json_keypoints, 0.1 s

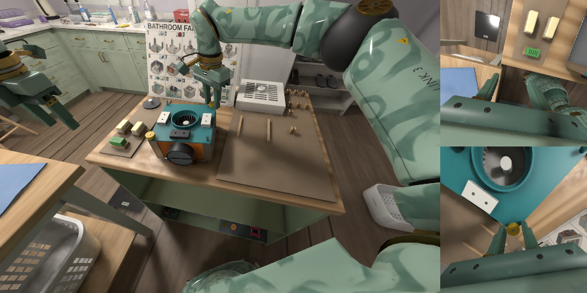R 615 -125 971, 0 0 -100, 86 51 0, 32. L 578 282 1014, 0 0 -100, -47 -88 0, 60. Base. Head -17 50. Camera 187 -22 1261, 61 -19 -77, -29 -96 0
{"right": {"points": [615.6, -125.1, 1090.5, 592.7, -138.8, 970.6, 637.6, -112.0, 970.4]}, "left": {"points": [578.0, 282.5, 1134.1, 559.3, 246.5, 1014.3, 596.9, 317.6, 1014.0]}, "base": [0.0, 0.0, 0.000], "head": [-0.296, 0.874]}

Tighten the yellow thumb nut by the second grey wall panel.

{"right": {"points": [615.0, -124.8, 1091.3, 592.4, -138.7, 971.4, 637.2, -111.7, 971.2]}, "left": {"points": [577.9, 282.6, 1134.2, 559.2, 246.6, 1014.3, 596.9, 317.7, 1014.1]}, "base": [-0.1, 0.0, 0.000]}
